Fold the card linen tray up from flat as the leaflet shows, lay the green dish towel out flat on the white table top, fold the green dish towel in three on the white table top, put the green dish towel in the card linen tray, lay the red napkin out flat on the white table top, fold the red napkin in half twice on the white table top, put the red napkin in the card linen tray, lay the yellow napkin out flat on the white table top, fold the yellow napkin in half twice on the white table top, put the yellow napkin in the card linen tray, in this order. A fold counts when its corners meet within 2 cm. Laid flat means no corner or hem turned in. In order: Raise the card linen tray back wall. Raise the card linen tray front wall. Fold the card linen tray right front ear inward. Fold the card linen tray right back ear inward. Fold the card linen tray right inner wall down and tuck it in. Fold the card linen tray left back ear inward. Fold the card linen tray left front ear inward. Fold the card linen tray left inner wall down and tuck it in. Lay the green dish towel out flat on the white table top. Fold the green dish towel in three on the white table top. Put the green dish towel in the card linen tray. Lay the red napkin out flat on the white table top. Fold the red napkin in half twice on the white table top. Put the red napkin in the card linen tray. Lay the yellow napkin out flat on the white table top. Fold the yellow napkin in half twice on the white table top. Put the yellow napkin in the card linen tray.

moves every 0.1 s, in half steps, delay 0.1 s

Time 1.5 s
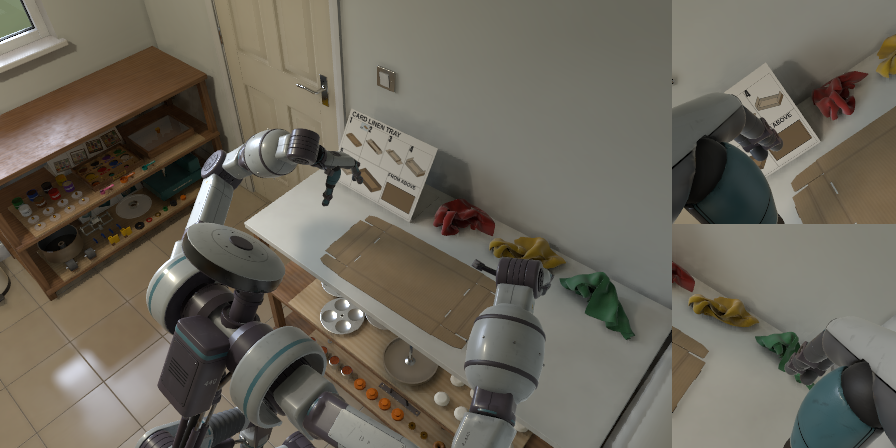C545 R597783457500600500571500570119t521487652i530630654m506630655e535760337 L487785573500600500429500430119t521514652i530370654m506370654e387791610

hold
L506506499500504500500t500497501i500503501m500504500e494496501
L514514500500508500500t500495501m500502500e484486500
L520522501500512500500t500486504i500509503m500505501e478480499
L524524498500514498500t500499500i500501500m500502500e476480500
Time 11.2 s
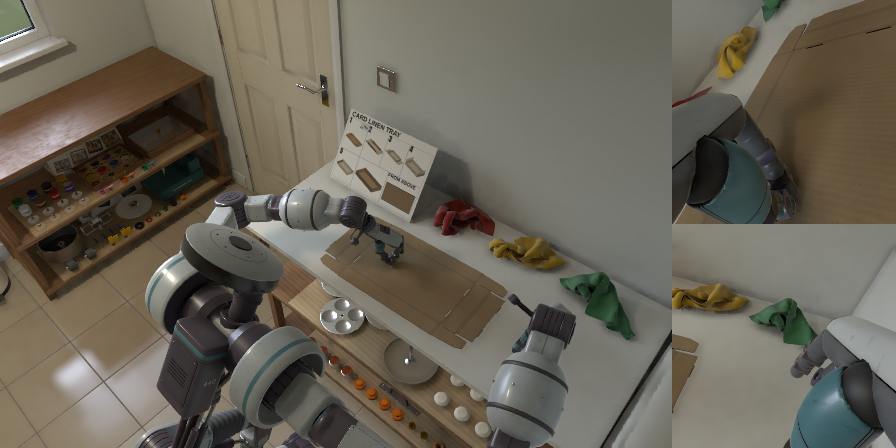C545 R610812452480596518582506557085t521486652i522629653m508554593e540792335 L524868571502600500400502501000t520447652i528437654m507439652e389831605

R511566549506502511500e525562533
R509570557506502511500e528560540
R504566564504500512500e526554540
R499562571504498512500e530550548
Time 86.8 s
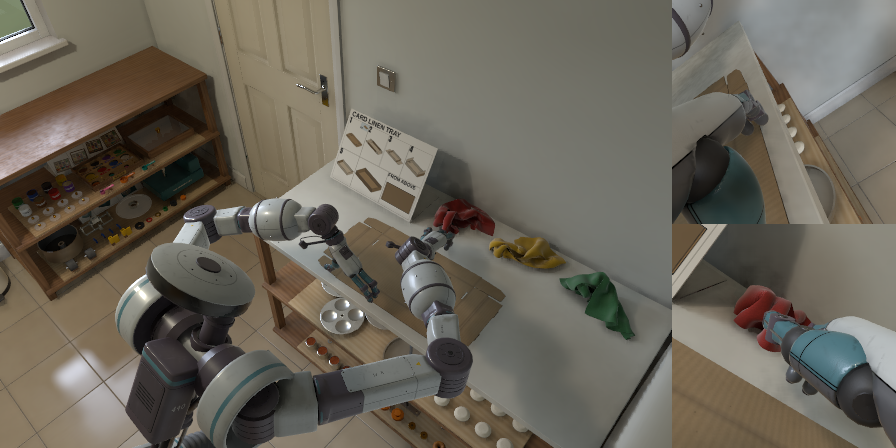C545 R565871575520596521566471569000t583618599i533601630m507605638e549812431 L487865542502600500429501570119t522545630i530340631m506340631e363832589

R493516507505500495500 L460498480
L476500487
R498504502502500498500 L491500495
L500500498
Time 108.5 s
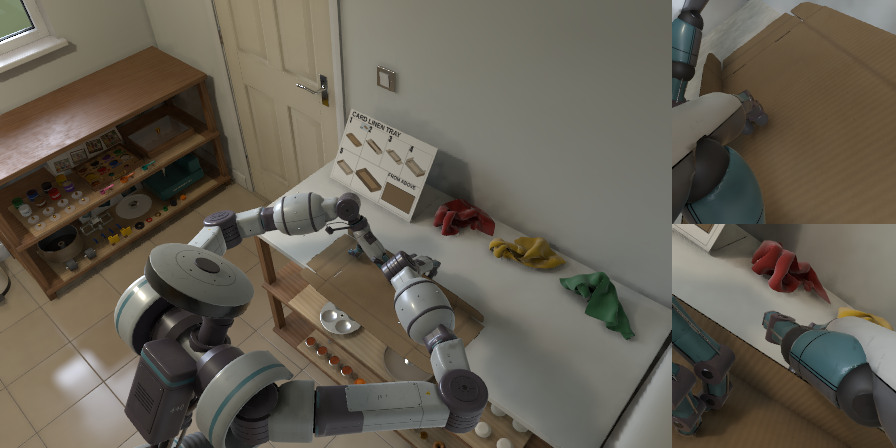C545 R546866540504600504570494571000t583618599i533601629m507605638e553809407 L509874566503600500430502571119t521545629i530340630m506339631e382836585

R491500493 Lt502491506
R491502493
R491504491
R489506492
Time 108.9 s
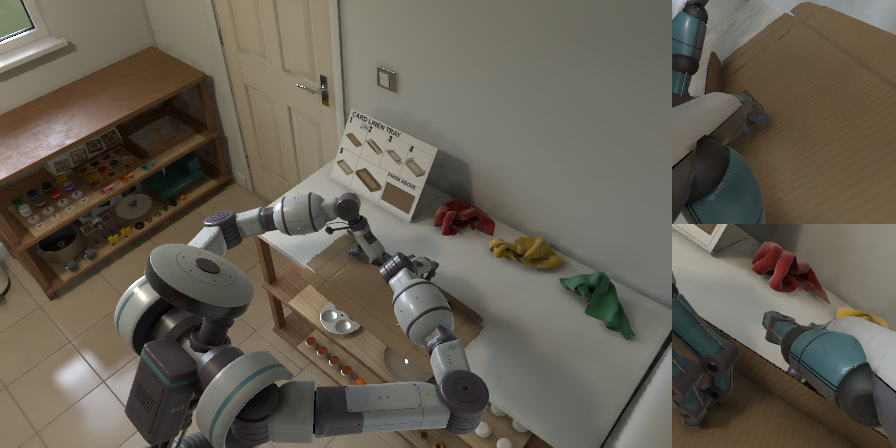C545 R544866538505600504570494571000t583618599i533601629m507605638e553808405 L509874566503600501430502571119t521545629i530340630m505339631e382836585

Ri500493498 Lm498512507
Lt503491506
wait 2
R505506507
R512506514
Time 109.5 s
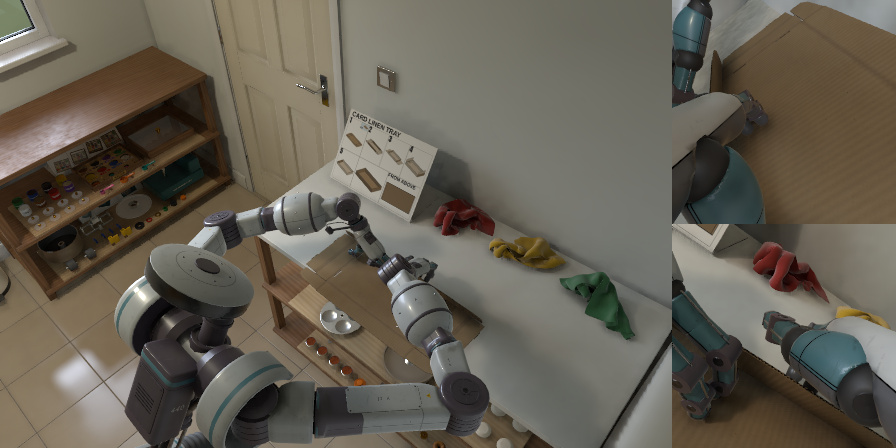C545 R543866538505600505570493571000t583618599i533601629m507605638e553808404 L509874566503600501430502571119t521545630i530340630m505339631e382836585

R517506518i500493499 Lm498513508
R519506517 Lt503491507
R519508519i500496500
R521510519
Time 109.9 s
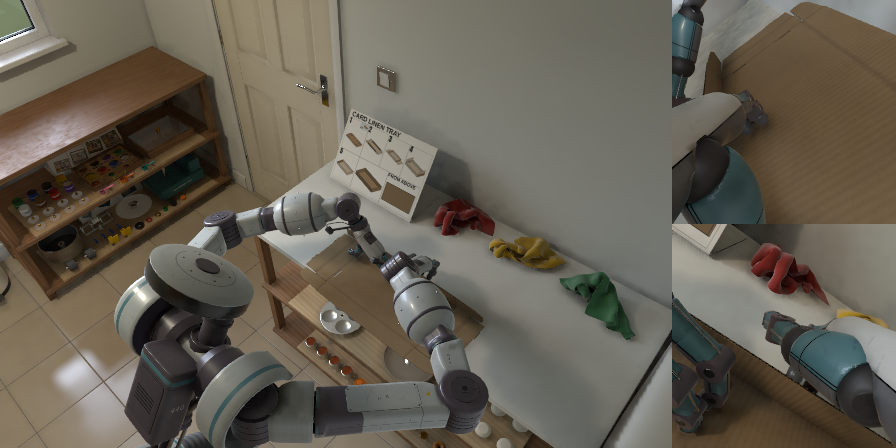C545 R546866540505600505570493571000t583618599i533597629m507605638e553809406 L509874566503600501430502571119t521545629i530340630m505339631e382836585

R519512519i500499500e500496510 Lm499513508
R519512517i500500501 Lt503490507
R514510514i500501501
Ri500502501
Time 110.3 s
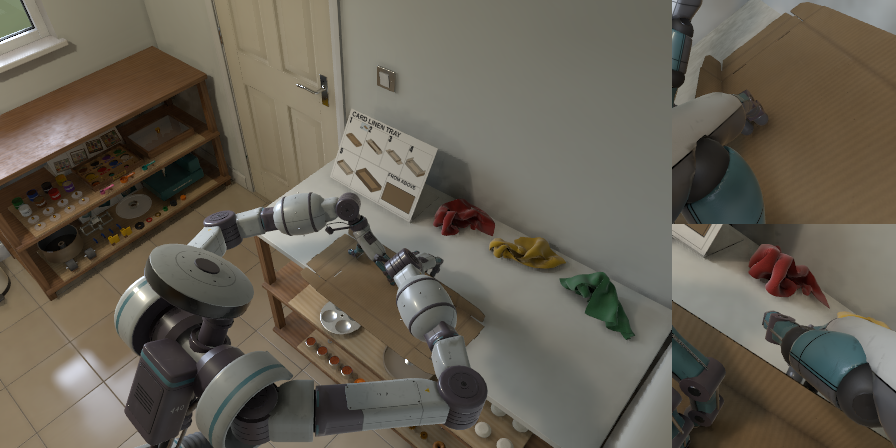C545 R549866543505600505570493572000t583618599i533596629m507605638e553808409 L509874566503600501430502571119t521545629i530340630m505339631e382836585

hold
Ri500501500
R503506504i500501500
Lm499514508
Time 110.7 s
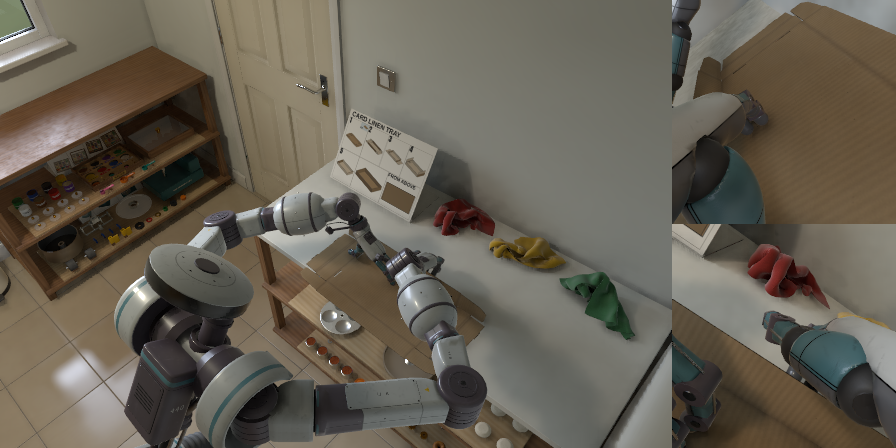C545 R549867544505600505570493572000t583618599i533599630m507605638e553808409 L509874566503600501430502571119t521545629i530340630m506339631e382836585

Lt503489508
Ri499500499
hold
hold
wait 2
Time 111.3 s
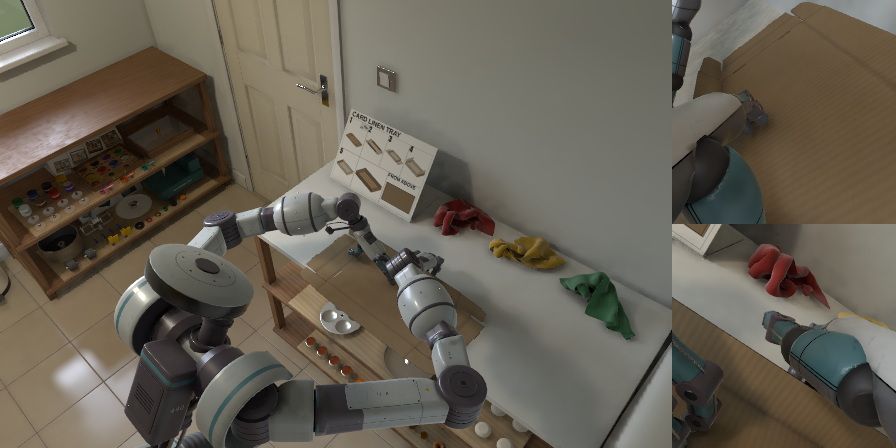C545 R549867544505600505570493572000t583618599i533601630m507605638e553808409 L509874566503600501430502571119t521545629i530340630m506339631e382836585

Ri501499500
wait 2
Ri500498500 L498536502501498508500m499515508
L496524501502498510500t503488508
L494516499502498512500t503489508
L489510496502498512500
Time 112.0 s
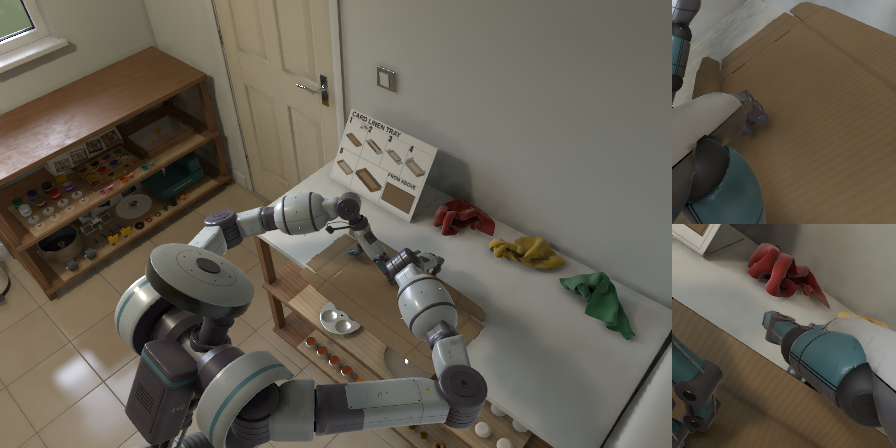C545 R550867544505600505570493572000t583618599i533600630m507605638e553808409 L509874566501600501430501571119t522542632i530340630m505339631e382836586

L476510491t502494505m501515507
L464512489503500508500t501497502
L459514486t501500500m503511505
L461516484t501503498m504508504
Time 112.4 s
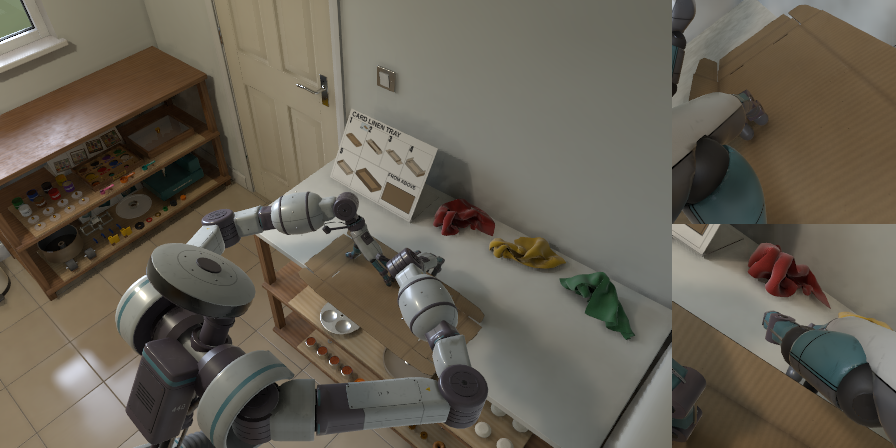C545 R550867544505600505569493572000t583618599i533599630m507605638e553808409 L504873564499600500429499571119t523536636i530340630m504346634e380835586

Ri500501500 L469522482t500504497m504506503
L476526487t500505497m504504503
L485526492t499505496m505503502
Lt499505497m506503503
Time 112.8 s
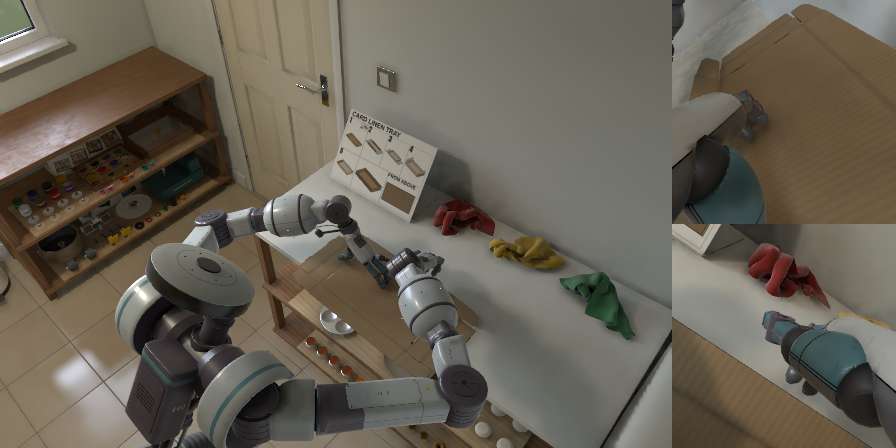C545 R550867544505600505569493572000t583618599i533600630m507605638e553808409 L499873562500600500428501570119t523541633i530340630m503344633e373836587

Lt499504497m506503503
Lm507503503
Lt499502498m507502503
L495526497m507502503
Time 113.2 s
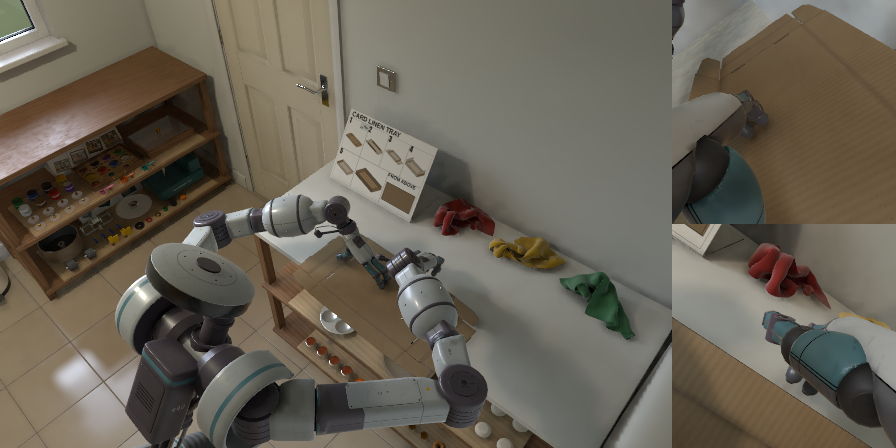C545 R550867544505600505569493572000t583618599i533600630m507605638e553808409 L499874562501600499428501569119t522545630i530340630m505342632e372837587

L497530496m505502503
L497534496
L497538496
L497542496m505502504
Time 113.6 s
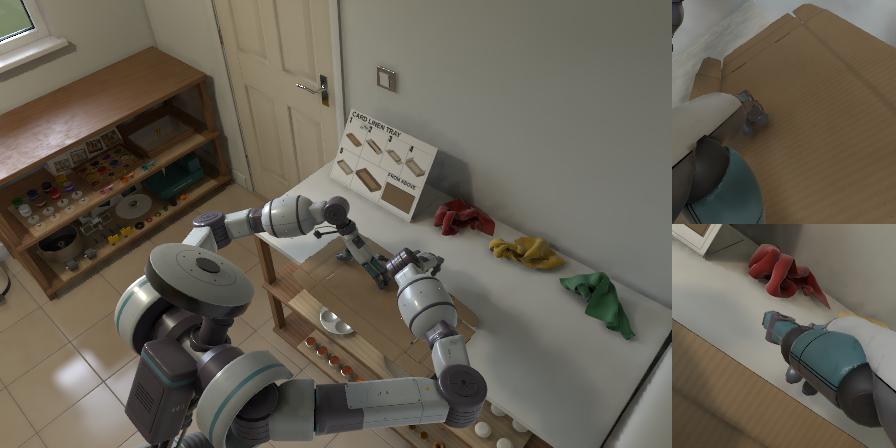C545 R549867544505600505569493572000t583618599i533600630m507605638e553808409 L498874562501600499428502569119t521545629i530340630m506341631e372837586

L497542496t500500499
Lt500499500
hold
L497542496t501500500m504502505
Lm504501505
L497544496
R500506500 L497546496t501499501
R497506496 Lm503503505
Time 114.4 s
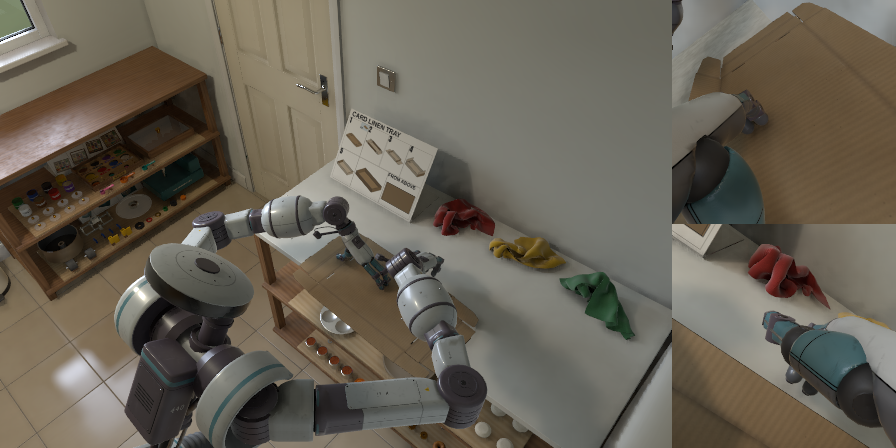C545 R549867544505600505569493572000t583618599i533600630m507605638e553808409 L498874562502600500428502569119t521545629i530340630m507338631e371837586

R495506495
R495506495
R495506495 Lm502505506
R495506493 Lm502506506
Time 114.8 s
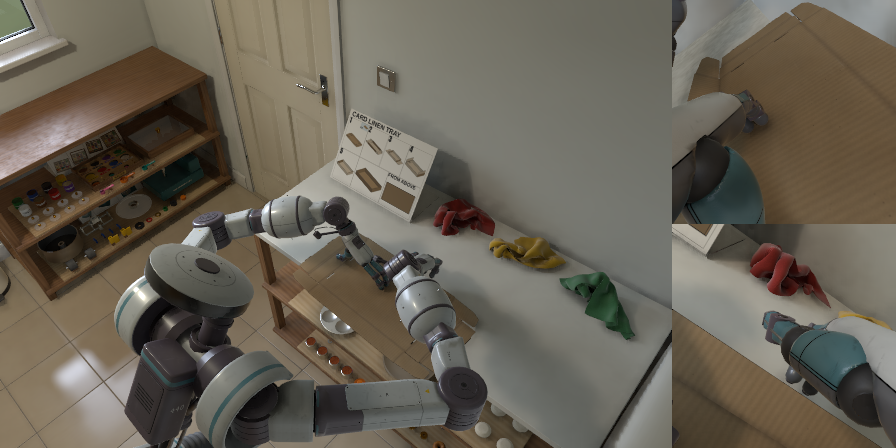C545 R547867542505600505569493572000t583618599i533600630m507605638e553809408 L498875562501600500428501570119t521545629i530340630m507337630e372837586

R493504491 Lm501507506
R493502491 Lm501508507
R491500491 Lt501498502m501509507
R488502490 Lm501510507
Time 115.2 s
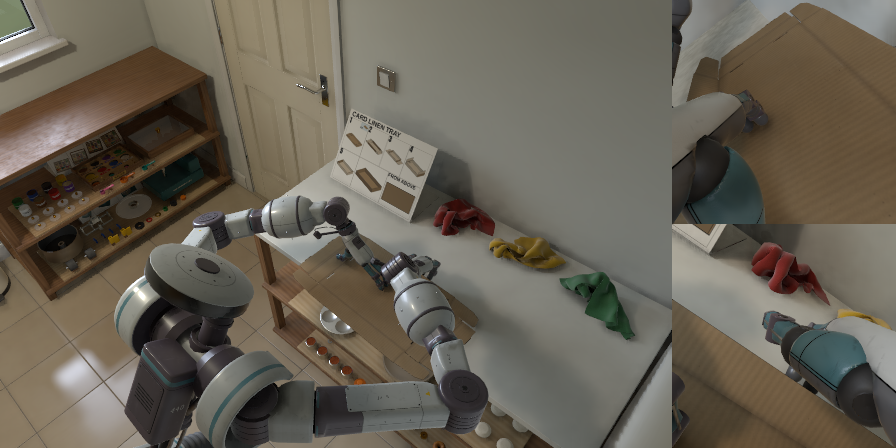C545 R545867540505600505570493572000t583618599i533602630m507605638e553809406 L498875562501600500429501570119t521545629i530340630m507336630e372837586

R488506488
R488510488i500497500 Lm501511507
R488512490e501496492 Lm501512508
R491510491i500496500 Lt501497502i500501500
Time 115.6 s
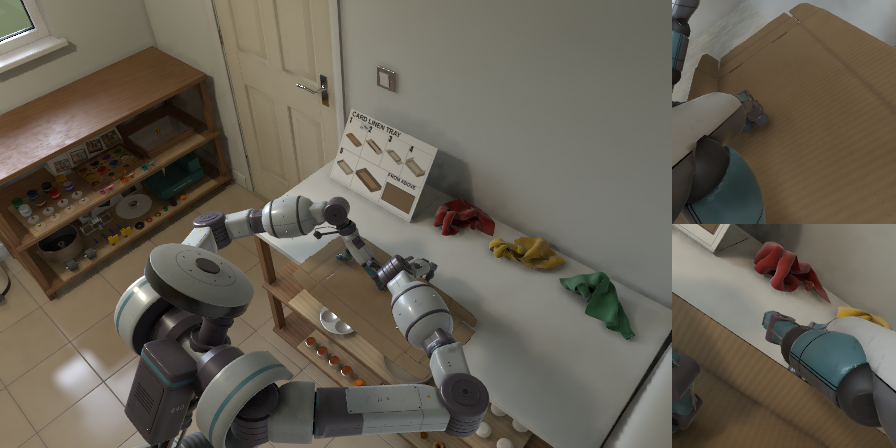C545 R543867537505600505570493571000t583618599i533603630m507605638e553809404 L498875562501600500429501570119t522545629i530340630m506336630e372837586

R491510491 Lm501513508
R491512491
R493512493i499495499 Lm501514509
R493514493 Lt500497503m501515509
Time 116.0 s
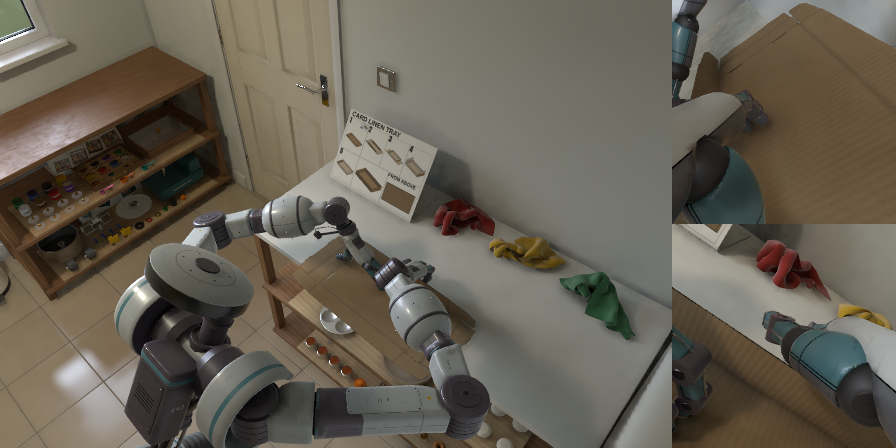C545 R540867535505600505570493571000t583618599i533603630m507605638e553809403 L498875561501600500429501570119t522545629i530341630m506337629e372837586

R493516493i499494499 Lt500496503
R493516493 Lm501516509
Lm501516510
Ri500494501 Lm501517510
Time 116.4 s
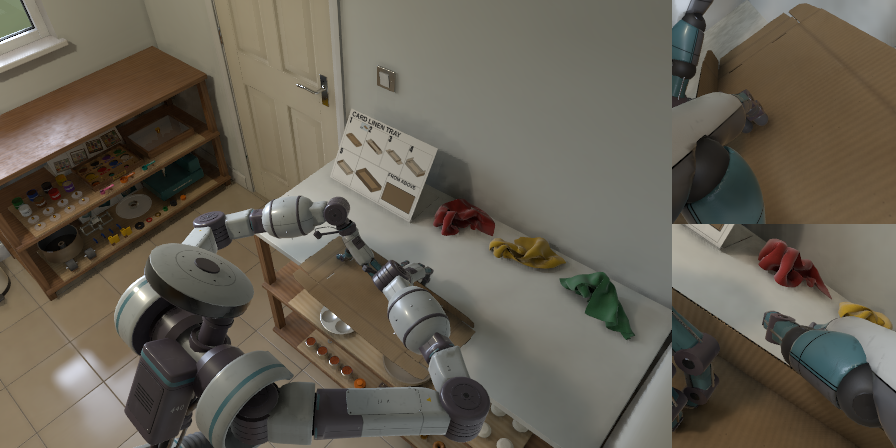C545 R539868534505600505570493571000t583618599i533602629m507605638e553810402 L498875561501600500429501570119t522545629i530341630m506337630e372837586

hold
Lm501518510
Li500499500m501519510
Ri500494500 Lt500495504m501519511
R500512500 Lm501520511
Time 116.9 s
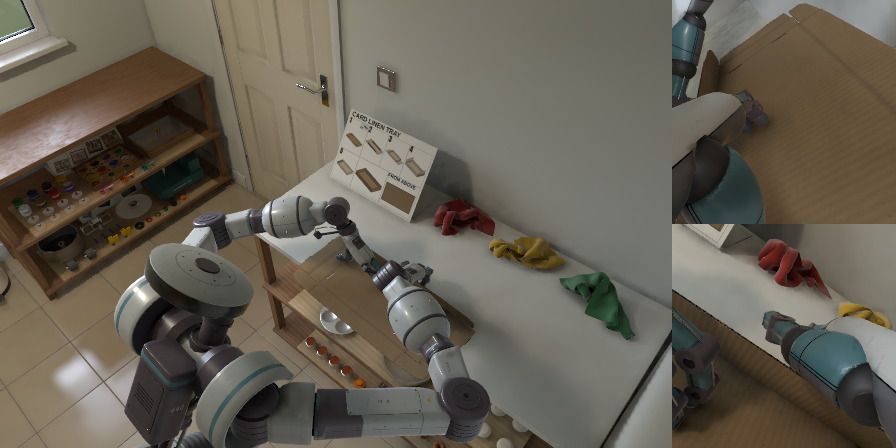C545 R539868534505600505570493571000t583618599i533601630m507605638e553810402 L498875561501600500429501570119t522545629i530340630m506337630e372837586

R503506504
R507498507 Li500501500m501521511
R510494511i500495500
R514492514 Lt500494504m501522511
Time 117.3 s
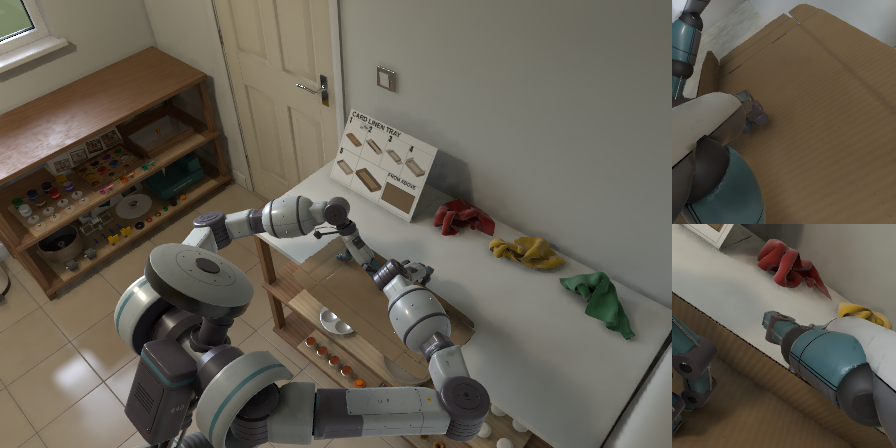C545 R540867535505600505570493571000t583618599i533600631m507605638e553809402 L498875561501600500429501570119t522545629i530340630m506337630e372837586

R519492519i500496499
R524494523i500497498e500490512 Lm501523511
R526500524e500492514 Lt500494505
R526504526 Lm502524512
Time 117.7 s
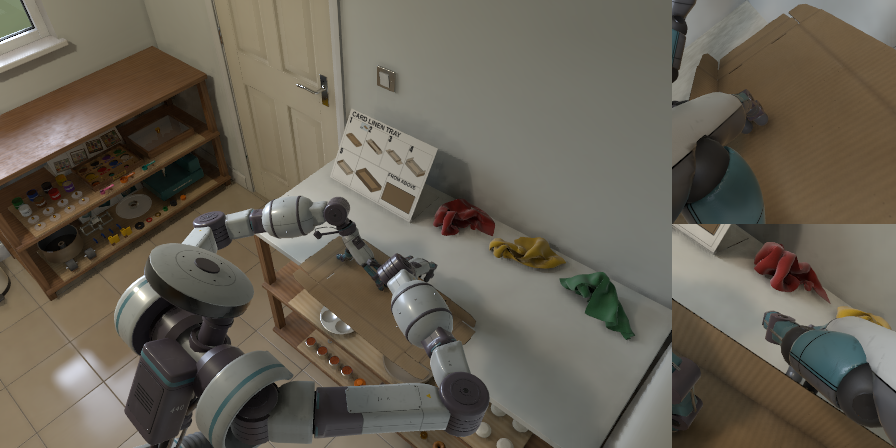C545 R543865538505600504570494571000t583618599i533597630m507605638e553808404 L498875561501600500429501571119t522545629i530341630m505337630e372837586

R522510525i500500499
R522508523i500501500 L498546500t500493505m502524512
R519510517i500503500 Lm502525512
R517512516i500503501
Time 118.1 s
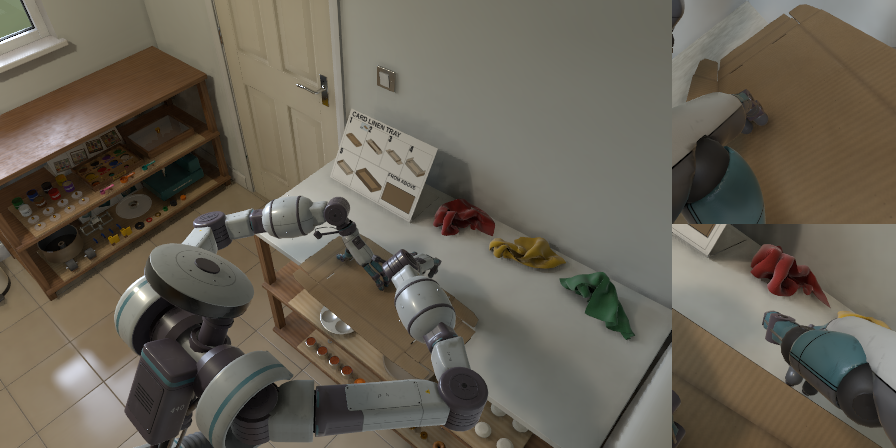C545 R547866542505600504570494572000t583618599i533597629m507605638e553808407 L499875561502600500429501571119t522545629i530341630m506338630e372837586

hold
R505508507
Ri500501500 Lm502525511
R505506503 Lt500492506m502526512
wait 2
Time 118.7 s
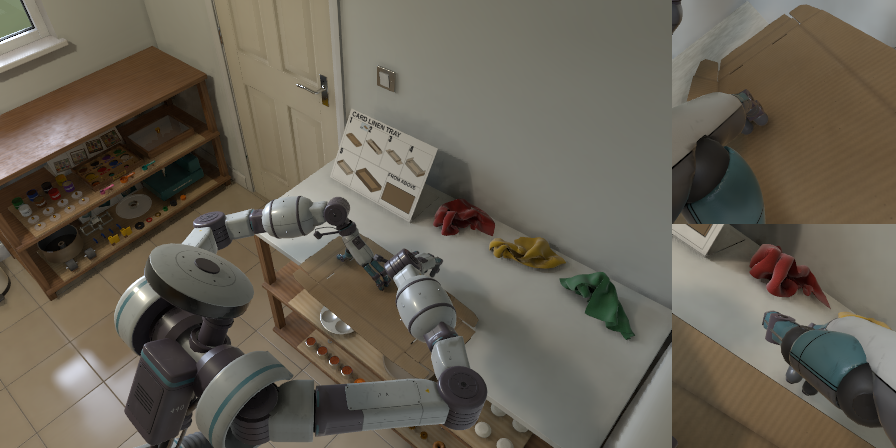C545 R548867543505600505569493572000t583618599i533600630m507605638e553809409 L499874561502600500429502570119t521545629i530341630m506338631e372837586

R505506505 Lm502526512
R507510505
R507510507 Lm502527511
Lt500491506
hold
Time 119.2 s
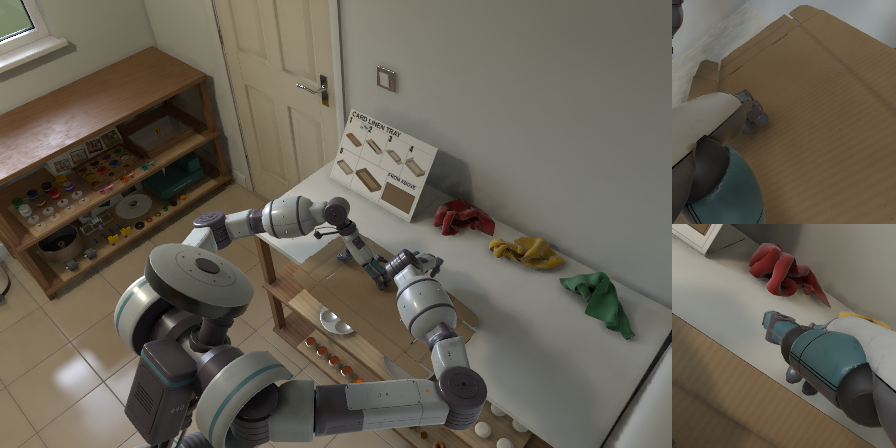C545 R549867543505600505569493572000t583618599i533601630m507605638e553809409 L499874561502600499429502570119t521545629i530341630m506339631e372837586

hold
L496536503
L496522503t499491507
L496510501m502527511
R502504502 L494500501
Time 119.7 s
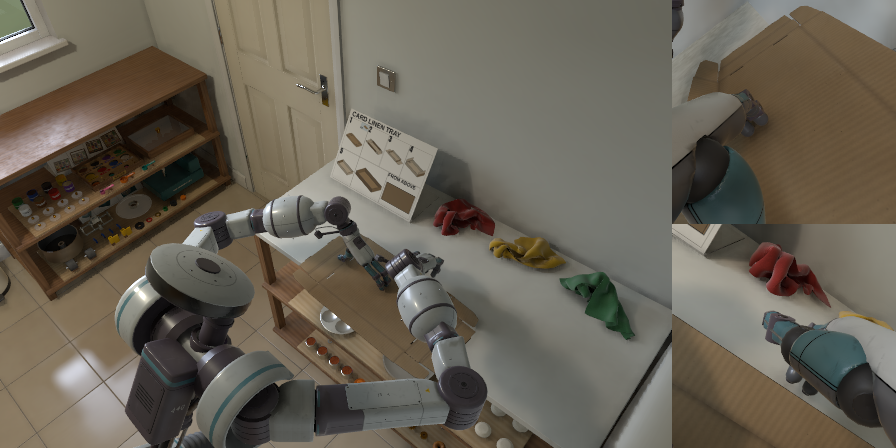C545 R549868544505600505570493572000t583618599i533601630m507605638e553809409 L499874561501600499429501571119t521542632i530341630m506343633e373837586

L488492500m502520507
L484488498t501502498m501512505
L478492491t501506495m500506503
L476498486t501507494m500499501
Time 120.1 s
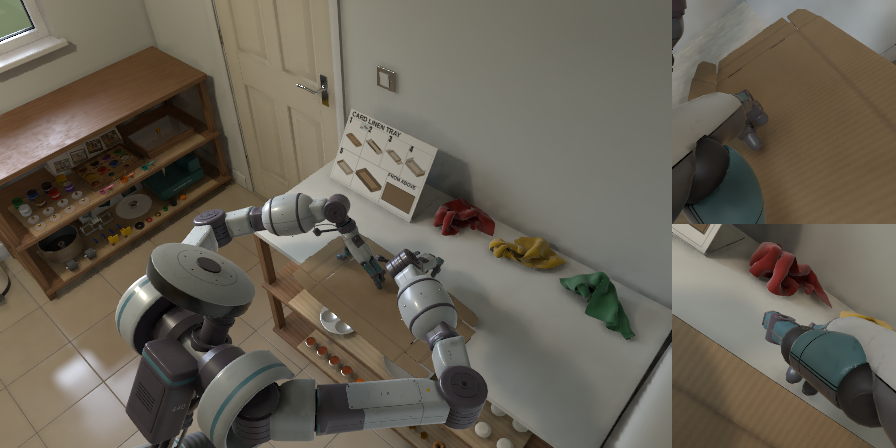C545 R549868544505600505569493572000t583618599i533601630m507605638e553809409 L496871560498600501429498571119t521538635i530341630m507363641e372835587

L475504484m500494499
L477506483t500503498m500490498
L486506490m500488497e490494503
L495506495m500489496
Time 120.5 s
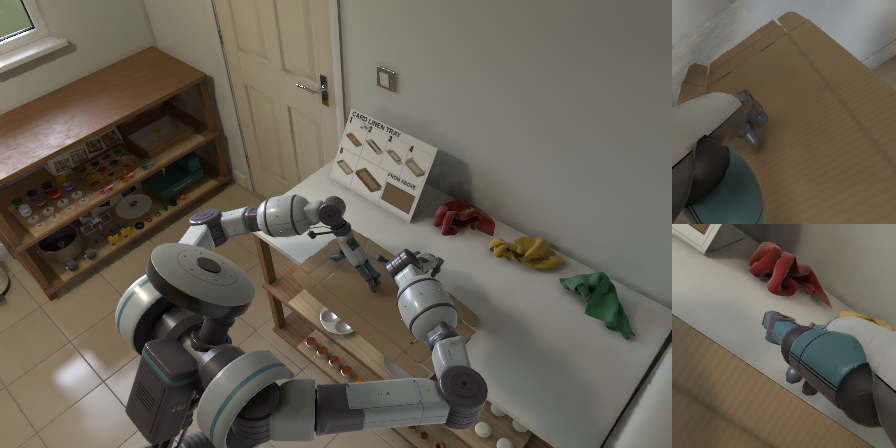C545 R549868544505600505569493572000t583618599i533601630m507605638e553809409 L492871557497600502429497571119t521544630i530341630m507355640e369835587

Lm499489494
Lm499489493
L500502500
L500512500500502500500m500497497
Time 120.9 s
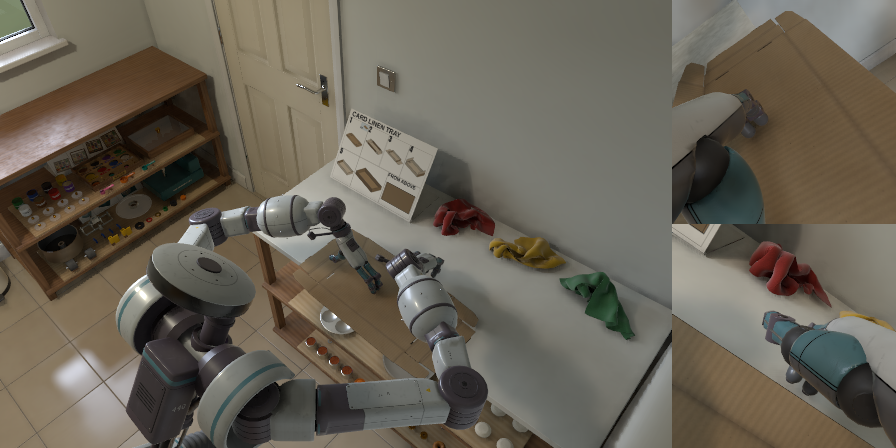C545 R549868544505600505570493572000t583618599i533601630m507605638e553809409 L492871557496600502430496571119t521545630i530341630m506341633e368834588

L502524500500504498500
L504532499
L502534498500504498500m500500501
L500534498
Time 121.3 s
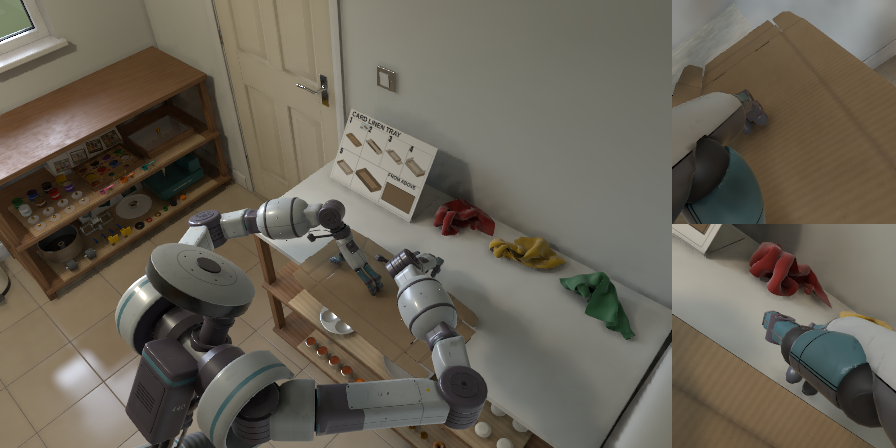C545 R549868544505600505569493572000t583618599i533601630m507605638e553809409 L492874557500600501431499572119t521545630i530341630m506339629e368836587

L502532498m500501503
L502536498m500501504
L500538498t500499501
L500542498m500502505
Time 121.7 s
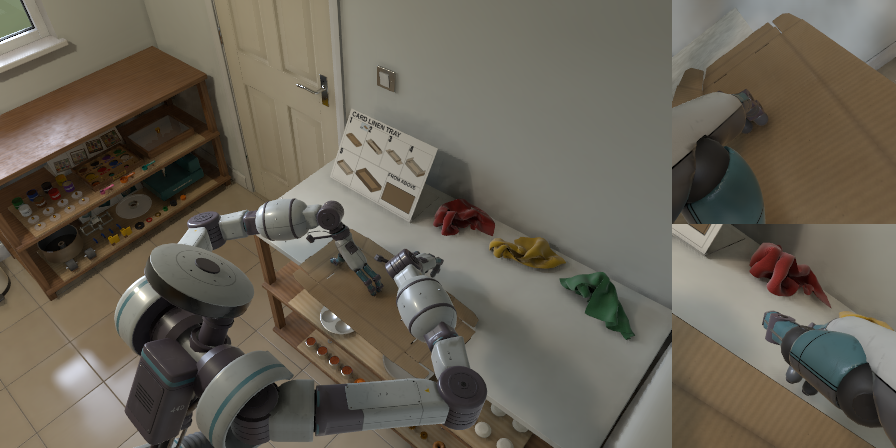C545 R549867544505600505569493572000t583618599i533601630m507605638e553809409 L492875557501600500431501573119t521545629i530340630m506338629e367838587

Li500500501m500504505
Lm500505506
Li500500501
Lt500498502m500507507
hold
Lm500509508
R502510500 L500544498
R499516496 Lm500510508
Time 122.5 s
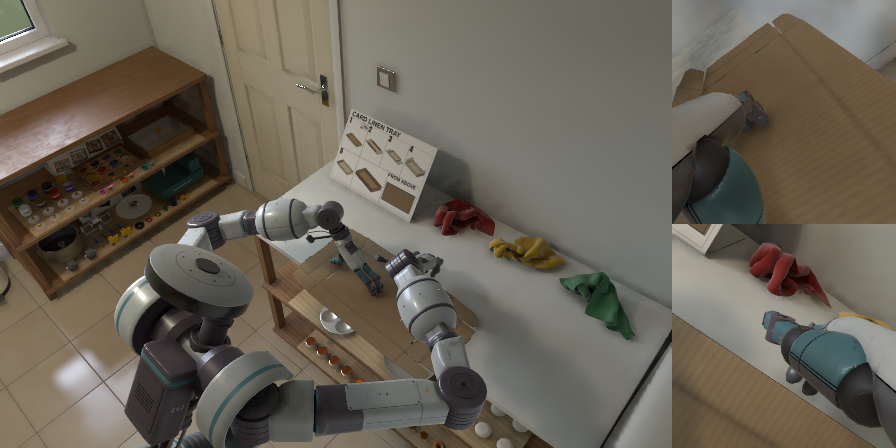C545 R549867544505600505569493572000t583618599i533601630m507605638e553810409 L492875557502600500431501573119t521545629i530340631m506336629e367838587

R497518494e501500494 Lt500497502m500511508
R495516495e501498494
R495514495 Lm500512508
R495512495 Li501500500m500513509
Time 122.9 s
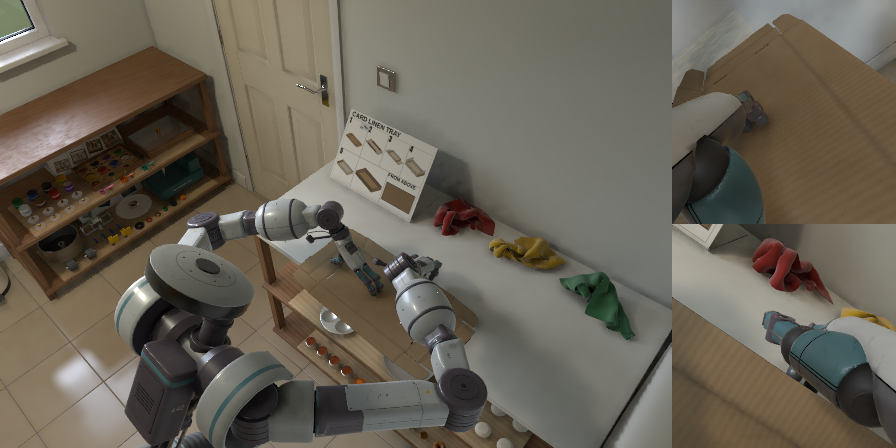C545 R547870542505600505569493572000t583618599i533601630m507605638e553810408 L492875556502600500431501573119t521545629i530340631m506336630e367838587

R495512493 Lt500497503
R493510493 Lt500496503m501514509
R493508491 Lm501515509
R493502491
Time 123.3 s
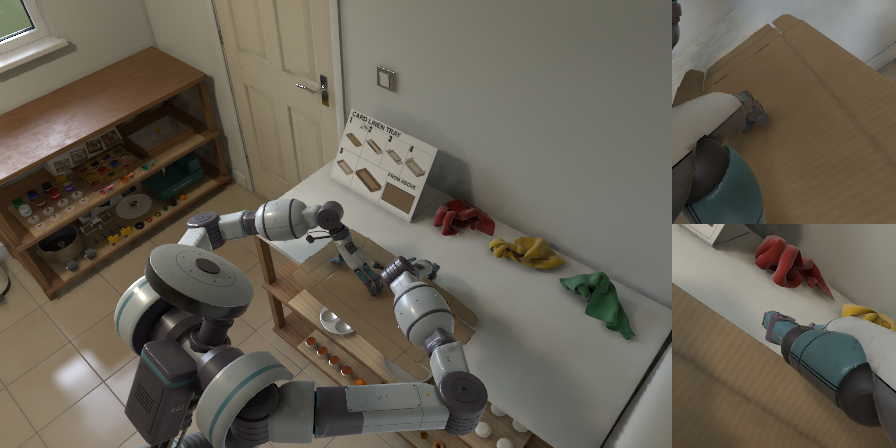C545 R545871540505600505570493572000t583618599i533601630m507605638e553811406 L492875556502600500431501573119t521545629i530340631m506336630e367838587

R493496491 Lm501516509
R489492492 Li500501499
R488492490i500498500 Lm500517509
R488494490 Lt500495504m500518510
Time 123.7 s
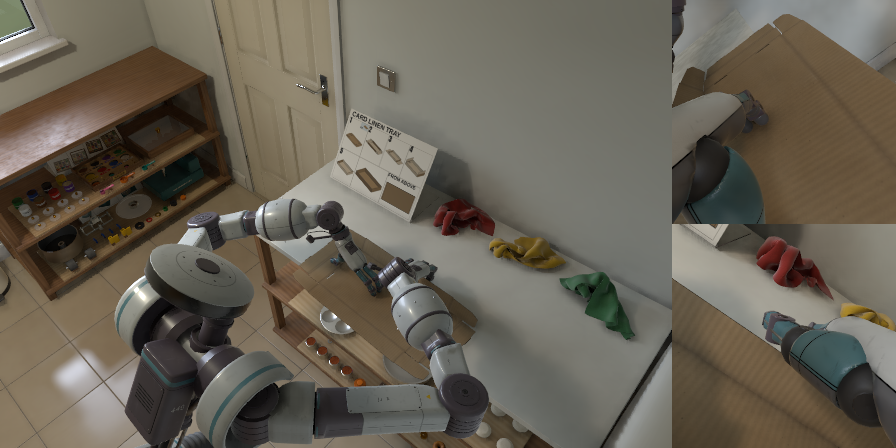C545 R543869537505600505570493572000t583618599i533603630m507605638e553810404 L492875556502600500431501573119t521545629i530341630m506337630e367838587

R488496488i500497499
R486498488i500496499e500492490 Li500499501m501519510
R486500486i500495498e500492488
R486502488i500494498e500496488 Lm501520510
